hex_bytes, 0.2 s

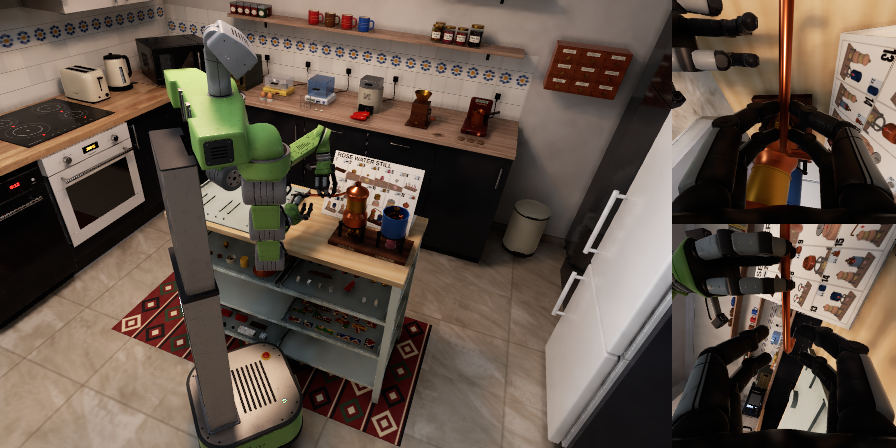R -74 978 1557, 46 -9 88, 31 95 -7, 31, tips 18 -24 147, 18 23 146, -18 24 147, -18 -24 146. L 20 949 1566, 15 94 -32, 52 19 83, 6, tips 19 11 145, 18 -11 145, -18 -11 145, -18 11 145. Base. Camera 1109, 3 58 82, 100 -6 0

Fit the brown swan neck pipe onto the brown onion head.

80981385B7E97DC7FBC16800800800800800800800800800800800800800800800800800800FFF800800800800800800800800800800800800800800800
